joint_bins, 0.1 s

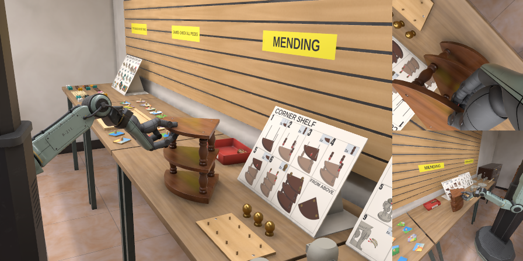R joints 52 -9 124 -18 -59 -161, 326 -468 222, 34 -94 9, 2 -9 -100, 5, tips 20 42 148, 30 67 150, 9 67 149, -13 52 67. Torso joints 668. Base. Camera -854 -305 576, 94 -19 -29, -20 -98 0

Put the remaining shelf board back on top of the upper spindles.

128 128 127 128 129 128 0 128 128 128 128 128 128 128 128 128 128 128 128 128 128 128 128
